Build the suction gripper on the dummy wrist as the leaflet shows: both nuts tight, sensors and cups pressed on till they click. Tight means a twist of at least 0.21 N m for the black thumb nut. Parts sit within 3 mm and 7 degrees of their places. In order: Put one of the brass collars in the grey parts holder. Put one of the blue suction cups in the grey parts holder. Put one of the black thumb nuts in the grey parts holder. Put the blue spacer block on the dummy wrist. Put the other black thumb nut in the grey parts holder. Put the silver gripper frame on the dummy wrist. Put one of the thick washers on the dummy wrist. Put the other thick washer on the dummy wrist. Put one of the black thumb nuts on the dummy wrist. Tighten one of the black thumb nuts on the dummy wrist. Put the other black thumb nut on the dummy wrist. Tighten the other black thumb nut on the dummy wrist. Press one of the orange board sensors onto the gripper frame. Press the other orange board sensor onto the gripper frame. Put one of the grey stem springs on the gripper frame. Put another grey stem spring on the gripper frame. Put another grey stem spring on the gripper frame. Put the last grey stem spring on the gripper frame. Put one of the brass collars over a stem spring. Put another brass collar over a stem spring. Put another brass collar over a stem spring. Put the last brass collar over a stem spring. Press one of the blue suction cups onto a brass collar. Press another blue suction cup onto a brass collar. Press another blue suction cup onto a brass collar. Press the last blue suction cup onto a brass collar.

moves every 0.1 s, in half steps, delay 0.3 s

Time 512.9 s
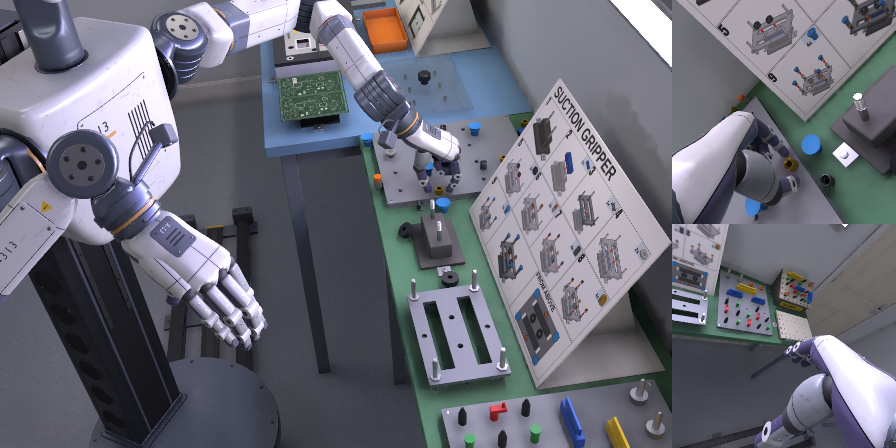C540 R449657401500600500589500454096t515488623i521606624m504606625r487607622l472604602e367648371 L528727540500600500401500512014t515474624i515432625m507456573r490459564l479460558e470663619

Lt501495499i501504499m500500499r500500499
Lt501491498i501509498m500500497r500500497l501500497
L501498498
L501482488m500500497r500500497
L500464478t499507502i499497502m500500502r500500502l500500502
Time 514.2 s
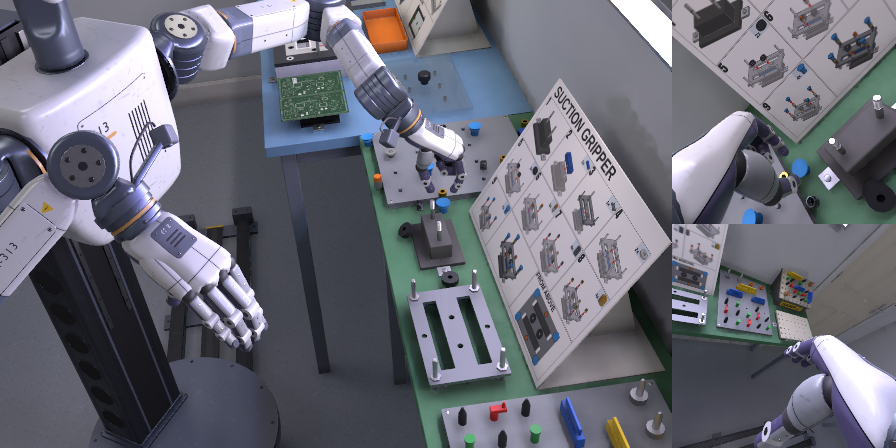C540 R449657401500600500589500454096t515488623i521606624m504606625r487607622l472604602e367648371 L528719530500600501401500512015t515474624i515432625m506456574r491460566l479461559e476665612

Lt500508502i500492502m500499506
Lt500517502i503480502m499492529
Lt500529500i504473500m498465547
Lt501529497i507478499m498446541
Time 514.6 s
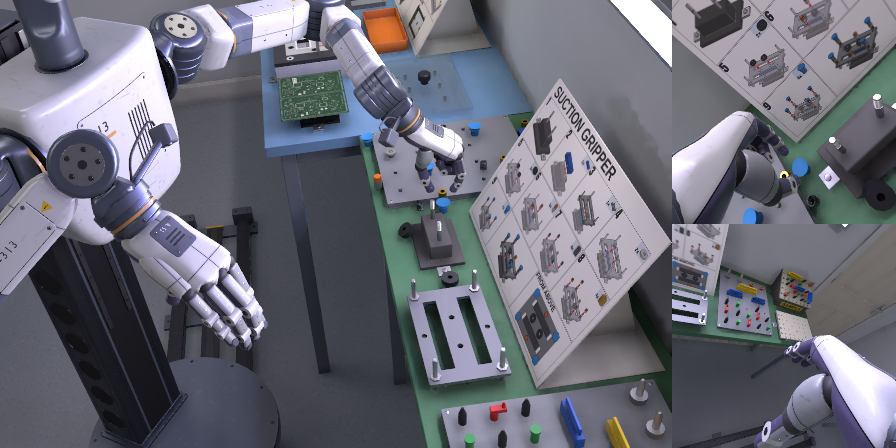C540 R449657401500600500589500454096t515488623i521606624m504606625r487607622l472604602e367648371 L528719530500600500401500512015t515474624i515432625m506456574r491460566l479461560e476665612

Lt501521497i504487498m501453521
Li504490497m502475504
Lt500504499i502493498m502486500
hold
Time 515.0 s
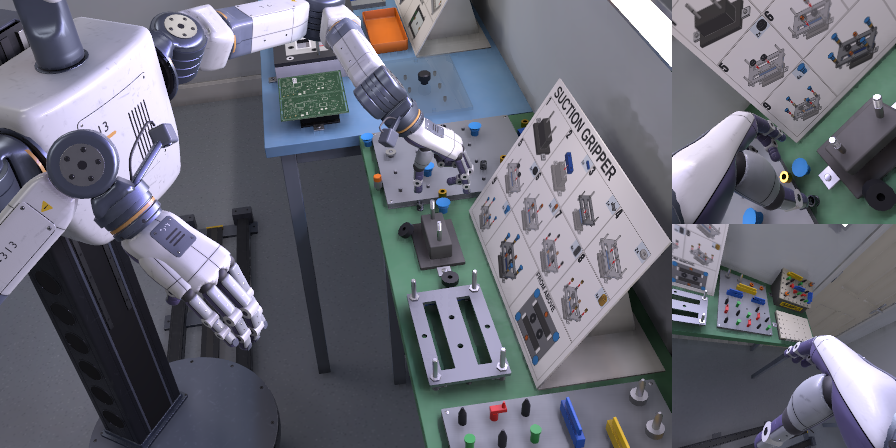C540 R449657401500600500589500454096t515488623i521606624m504606625r487607622l472604602e367648371 L528719530500600500401500512071t515501625i520404627m505425621r491460566l479461560e476665612

hold
hold
L500504500500486500500t500495501i500505501m500504499
L500506500500472500500t500489501i500511501m500511499
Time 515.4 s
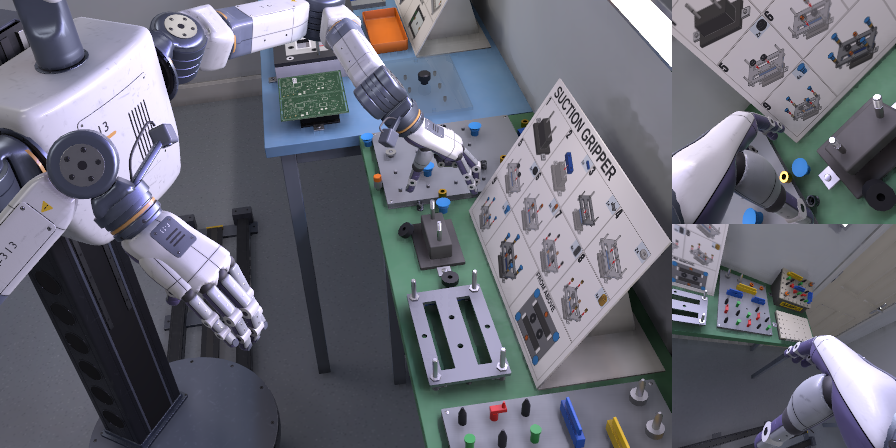C540 R449657401500600500589500454096t515488623i521606624m504606625r487607622l472604602e367648371 L528719530500600500401500512096t516512623i523394624m506395626r491460566l479461560e476665612

L501508498498464499500t500484501i500513501m500512500
L501508498498464499500t499487500i500512500m500513500
L500510500500468500500t499488500i500511500m500513501
L500510500500474500500t500486500i500511500m500512500
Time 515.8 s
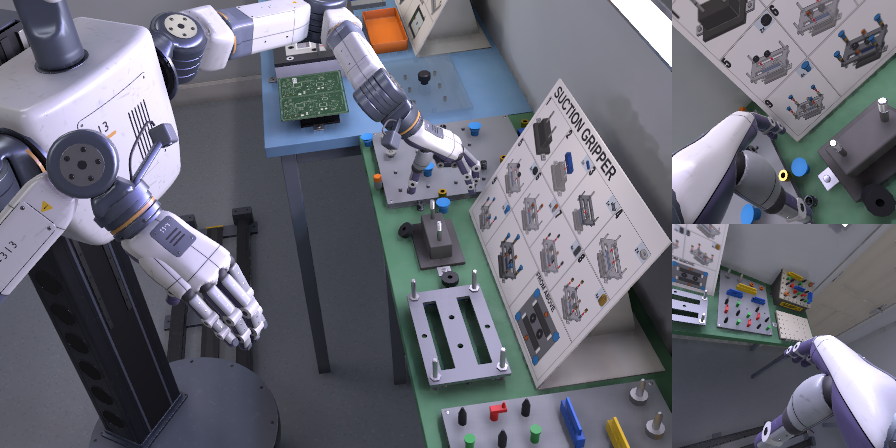C540 R449657401500600500589500454096t515488623i521606624m504606625r487607622l472604602e367648371 L528720530500600500400500503092t516507624i523400625m506399625r491460566l479461560e477667611

L500508500502484501500t500486500i500511500m500512500
Lt500495500i500511500m500511500
Lt500498500i500505500m500505500
Lt500498500i500504500m500504500
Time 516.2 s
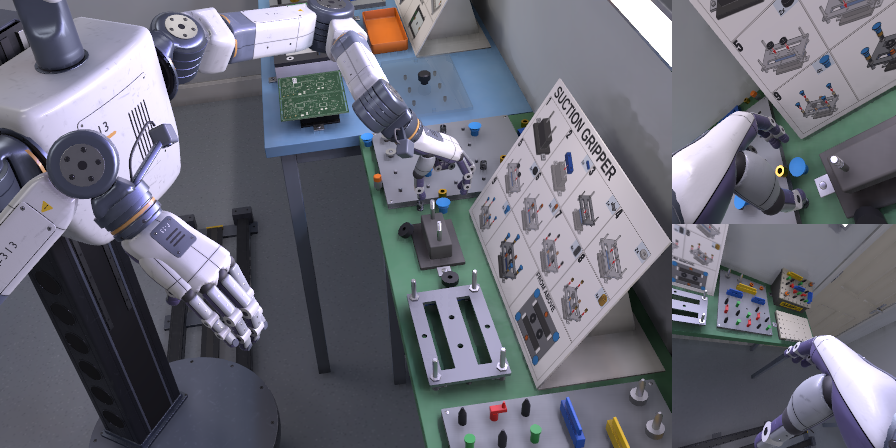C540 R449657401500600500589500454096t515488623i521606624m504606625r487607622l472604602e367648371 L528722530500600499402500481059t515489624i523416626m506416626r491460566l479461560e480670606

hold
Li500503499m500503499r500500499
L500510500i500502500m500501500e500498500
L500524500499500497500i501500500m500499500r499500500
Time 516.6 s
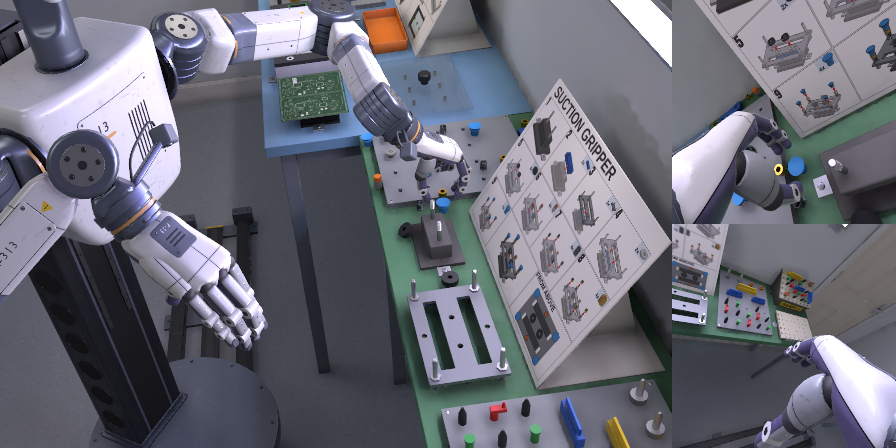C540 R449657401500600500589500454096t515488623i521606624m504606625r487607622l472604602e367648371 L528722530499600500402500478042t515482624i523425626m506425625r491460566l479461560e480671605

L502534501i500499500
L499532502i500499500m500499500
L500522500
hold
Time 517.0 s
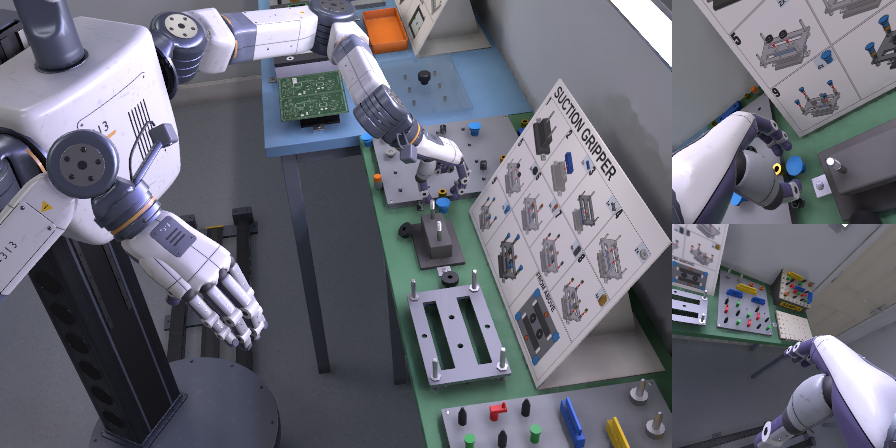C540 R449657401500600500589500454096t515488623i521606624m504606625r487607622l472604602e367648371 L528724530500600500402500478038t515480624i524428625m506427625r490460566l479461560e480671605

hold
L500500500
Lt500488500i500512500m500512500
hold
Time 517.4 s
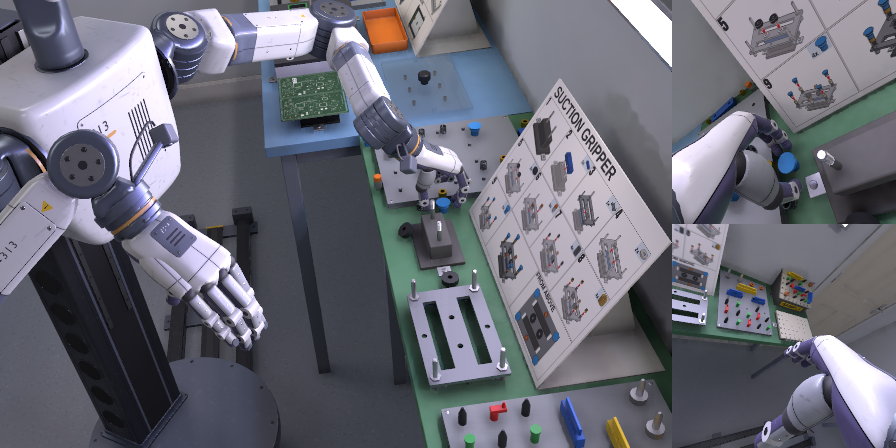C540 R449657401500600500589500454096t515488623i521606624m504606625r487607622l472604602e367648371 L528729530501600500402501478039t515480624i524426625m506426625r490460566l479461560e480672605

Lt500488500i500511500m500512500
Lt500495499i500503499m500502499
Lt501490497i499505498m500504498r500499498l500499498
Lt502483494i498509497m500506497r500500497l501500497
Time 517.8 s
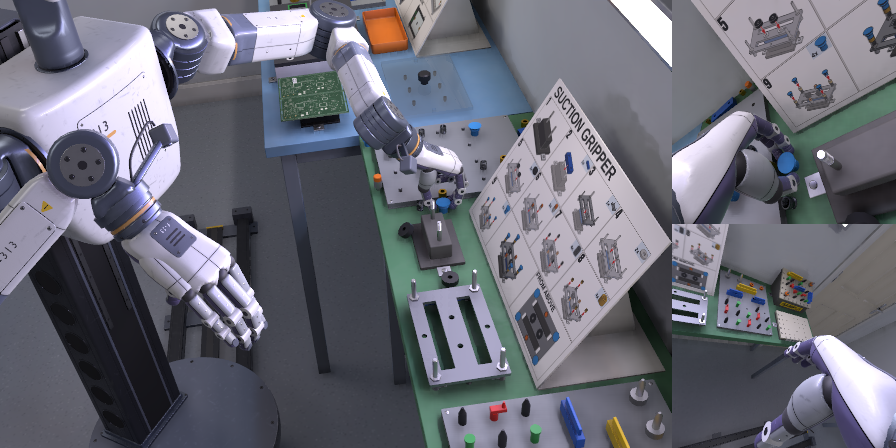C540 R449657401500600500589500454096t515488623i521606624m504606625r487607622l472604602e367648371 L528729530501600500402501478019t515470625i524437626m506437625r490460566l479461560e480672605

Lt502483494m500508497l501500497
Li499511497m499508497r500500497l501499497
L500498500t502484495r500500497l501499497
L500494500
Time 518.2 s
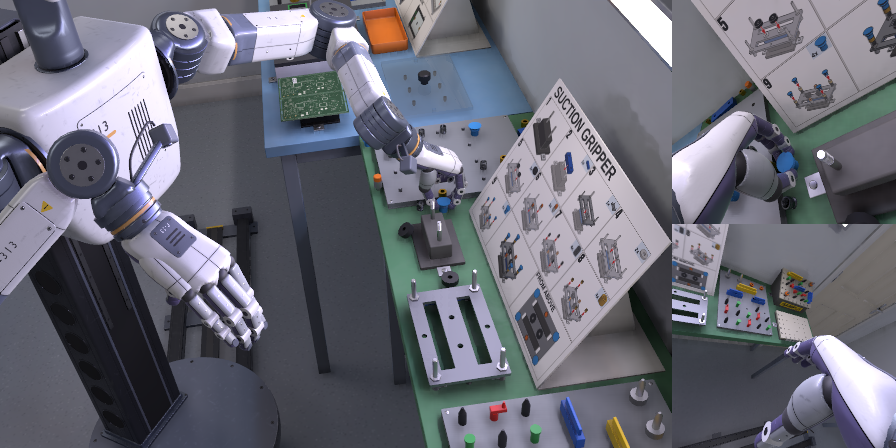C540 R449657401500600500589500454096t515488623i521606624m504606625r487607622l472604602e367648371 L528729530501600500402501478013t515466624i523438625m506439624r490460564l479461557e480672605

L500486500r500499497l500500498
L500480500
L500480500t501486495m500504498r500499497l500500498
Lt501487496i497509497l500499498
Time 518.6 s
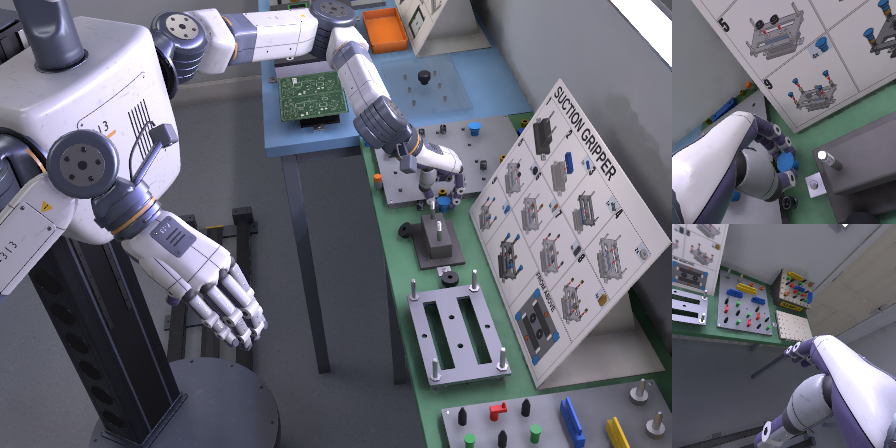C540 R449657401500600500589500454096t515488623i521606624m504606625r487607622l472604602e367648371 L528728530501600500402501478012t515466624i525439625m505440624r490460561l479460554e480672605

Lt501488496m501503499r500499498
Lt501493498i498506498m501501500l500499499
L500500500r500499499l500499499
L502498501r500499499
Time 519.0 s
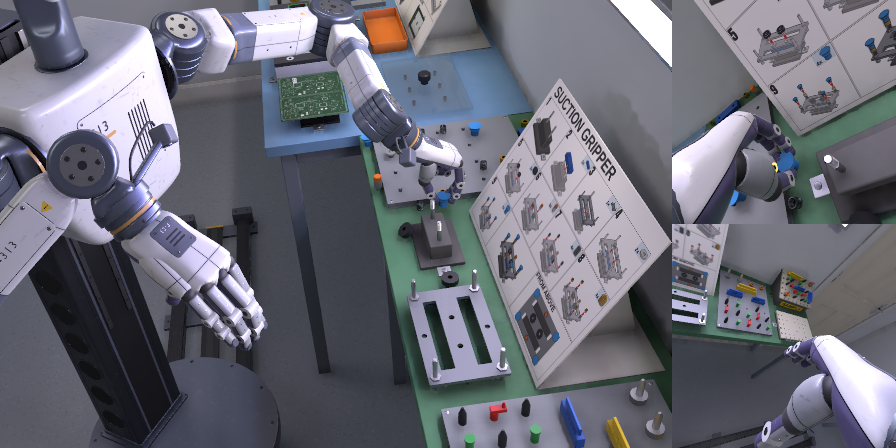C540 R449657401500600500589500454096t515488623i521606624m504606625r487607622l472604602e367648371 L528725530501600500402501478012t515466624i524438625m505441624r490459557l478459552e480671605

L511492512
L524486526
L541486543500498500500
L548490550
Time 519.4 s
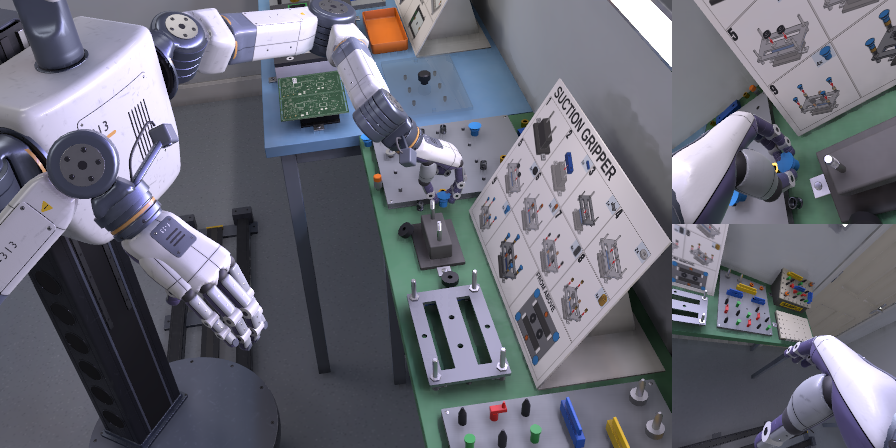C540 R449657401500600500589500454096t515488623i521606624m504606625r487607622l472604602e367648371 L528725530501600500402501478013t515467624i524438625m506440624r490458556l478458551e480671605

L550498554
L542504545e489486517
L525514527e494492508
L512518511t501494498i499505498r500499500e499498502
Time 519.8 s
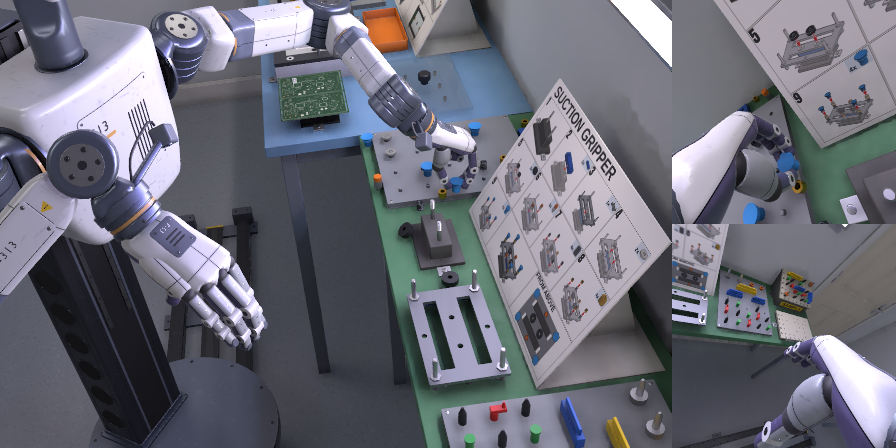C540 R449657401500600500589500454096t515488623i521606624m504606625r487607622l472604602e366648371 L537722539501600500403501477013t515467624i524438625m506440625r490458556l478458551e478668609

Lt500498500i500502500m500501500r500499500
L500506500t500501500i500499500m500499500r500501500
Lt500503500i500497500m500496500r500501500
Lt500505500i500495500m500494500
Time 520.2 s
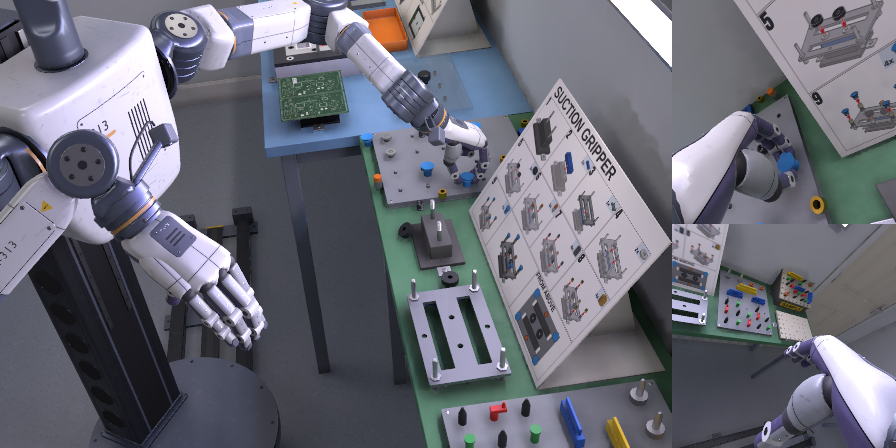C540 R449657401500600500589500454096t515488623i521606624m504606625r487607622l472604602e366648371 L541725544500600500403500477013t515467624i524438625m506440625r490457556l478458551e476667611

Lt500513500i500487500m500486501r500501504l500502504
L500500500t500510500i500490500m500489501l500501503
Lr500501507l501502506
Ll501500503
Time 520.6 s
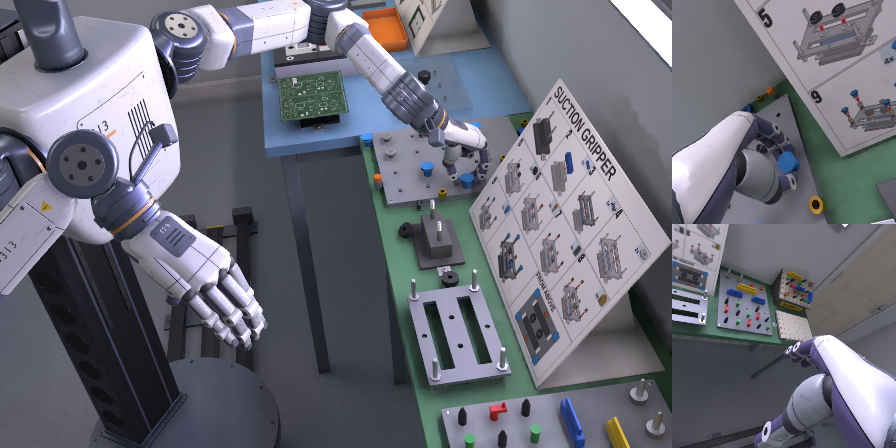C540 R449657401500600500589500454096t515488623i521606624m504606625r487607622l472604602e366648371 L541726544501600500403501477022t515472624i524434626m506435625r490458556l478458551e476667611

Lr500500504l500500503
Ll500500502
Lr500500502
hold
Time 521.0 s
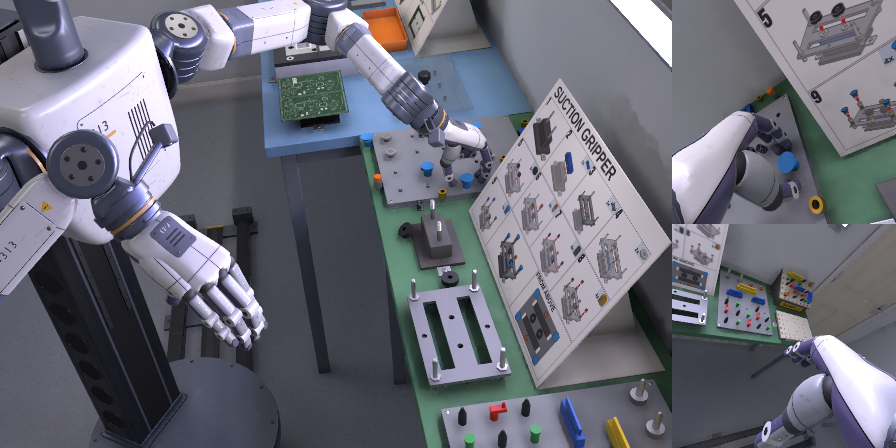C540 R449657401500600500589500454096t515488623i521606624m504606625r487607622l472604602e366648371 L541726544501600500403501477040t514480624i524425625m506425625r490460563l479460557e476667611

Ll500500501
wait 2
L497478501503502499500l501501501
L494456498504508498500
L483450496506520495500
L472462495510530492500
L458480493514536490500
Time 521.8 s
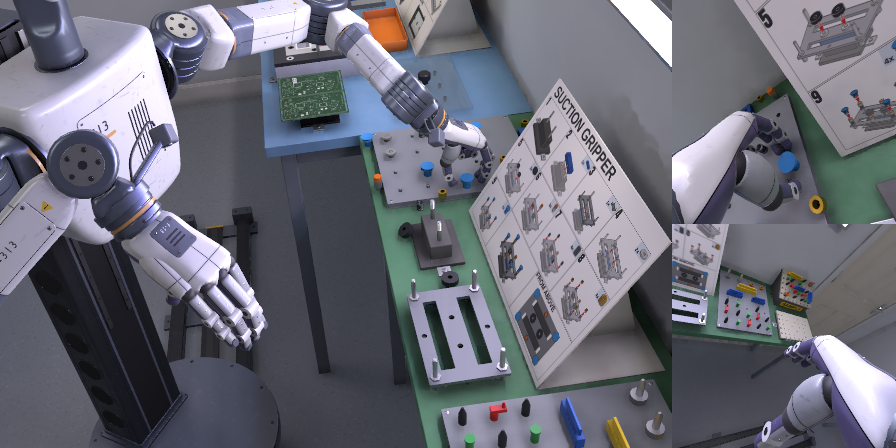C540 R449657401500600500589500454096t515488623i521606624m504606625r487607622l472604602e366648371 L541725544501600500403501478040t514481624i524425625m506425625r490460566l478461559e476667611

L453492494514538490500t501501500
L448502494514538490500
L450502495513538492500
L450504495513538492500
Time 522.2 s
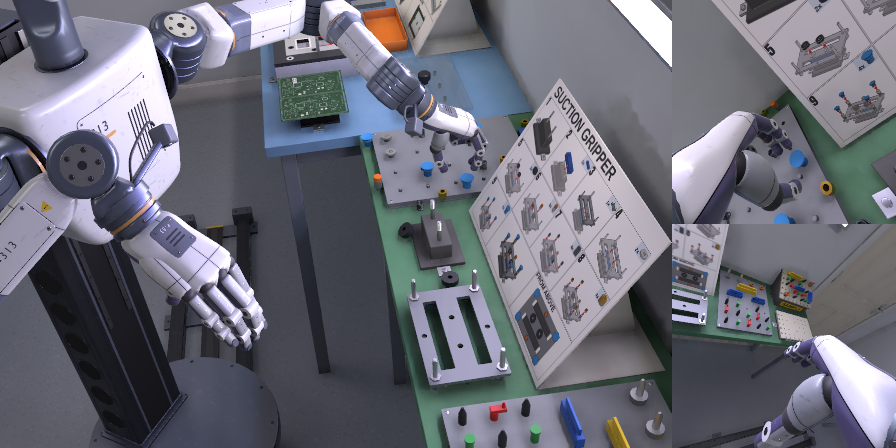C540 R449657401500600500589500454096t515488623i521606624m504606625r487607622l472604602e366648371 L536716543507600506400507496040t514481624i524425625m506425625r490460566l479461560e474663615

L451504493514538490500
L451506491512536489500
L451506491513536492500
L452506489513536492500
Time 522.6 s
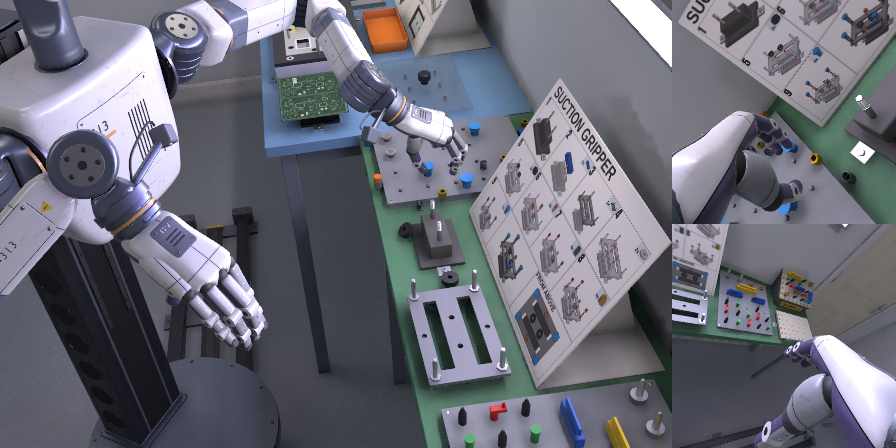C540 R449657401500600500589500454096t515488623i521606624m504606625r487607622l472604602e366648371 L526717542516598513403513523041t515481624i524425625m506425625r490460566l479461560e468660621

L452506484514538490500m500499500
L455506477512538489500
L461506471514538490500
L469506467514538490500
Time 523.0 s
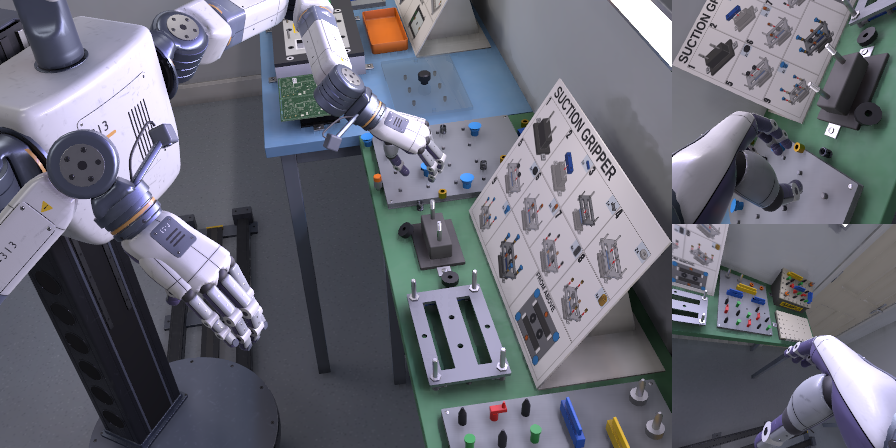C540 R449657401500600500589500454096t515488623i521606624m504606625r487607622l472604602e366648371 L517718541526595517413516548041t515481624i524425625m506425625r490460566l479461560e464658624

L475508461513538492500
L484508455513536492500
L491508453514538490500
L498506453512538489500
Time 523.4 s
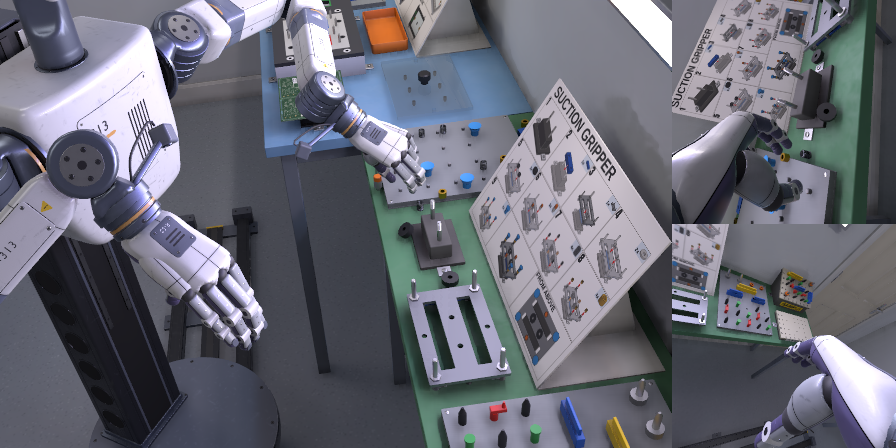C540 R449657401500600500589500454096t515488623i521606624m504606625r487607622l472604602e366648371 L510719535538591517431516570041t515481624i524425625m506425626r490460566l479461560e463658625

L503506453512538489500
L504504455514536490500e525512478
L504506455514536490500e526510476
L502512458511534491500e522506481
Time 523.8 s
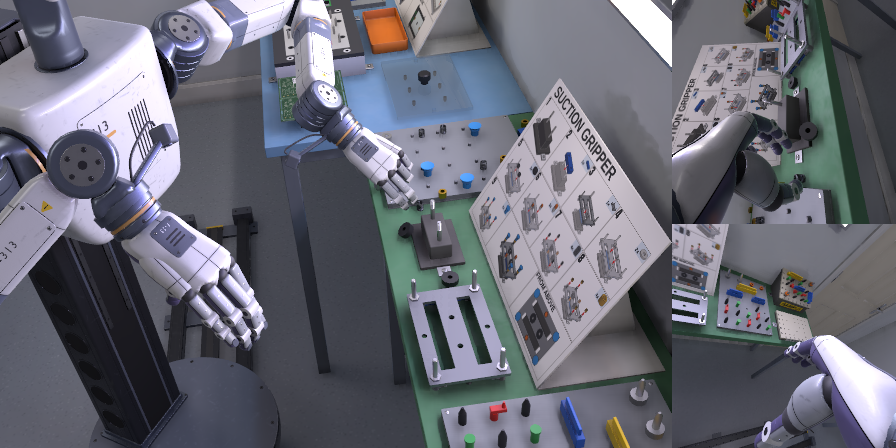C540 R449657401500600500589500454096t515488623i521606624m504606625r487607622l472604602e366648371 L508720526548586514452512587041t515481624i524425625m506425626r490460566l479461560e467662622

L503518468509528494500e516510484
L500514483505518496500
hold
hold
